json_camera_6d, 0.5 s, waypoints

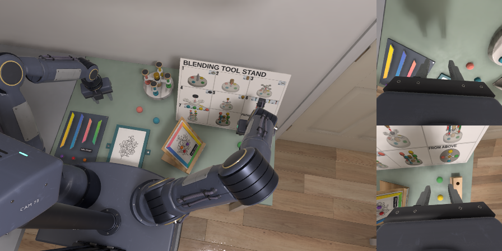R 230 32 1019, 2 20 98, 99 16 -6, 44. L -362 -113 1131, 0 37 93, 96 -26 11, 48. Base. Camera 1105, 0 -37 -93
{"right": {"position": [0.230, 0.032, 1.019], "rotation": [0.165, -0.967, 0.196, 0.986, 0.157, -0.056], "gripper": 0.044}, "left": {"position": [-0.362, -0.113, 1.131], "rotation": [-0.276, -0.894, 0.353, 0.961, -0.255, 0.105], "gripper": 0.048}, "base": [0.000, 0.000, 0.000]}

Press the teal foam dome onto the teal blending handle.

{"right": {"position": [0.229, 0.067, 1.106], "rotation": [0.164, -0.967, 0.195, 0.986, 0.156, -0.059], "gripper": 0.045}, "left": {"position": [-0.362, -0.113, 1.131], "rotation": [-0.276, -0.894, 0.353, 0.961, -0.255, 0.105], "gripper": 0.048}, "base": [0.000, 0.000, 0.000]}
